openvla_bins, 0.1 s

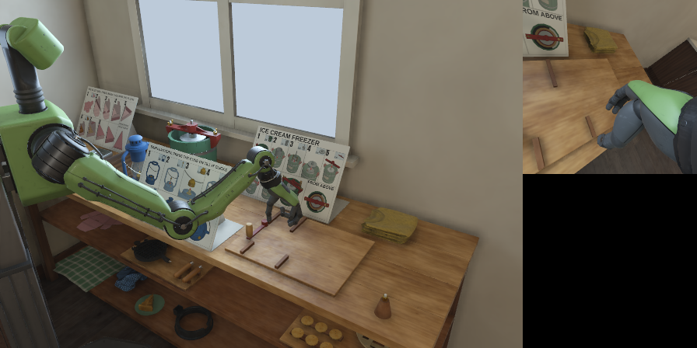R 58 142 1351, -21 89 41, 98 17 13, 51, tips 15 14 124, 24 80 125, 6 80 125, -10 40 66. Base. Camera 918, -2 -89 -46

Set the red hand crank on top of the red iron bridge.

121 128 140 130 118 119 137 128 128 128 128 128 128 128 128 128 128 128 128 128 128 128
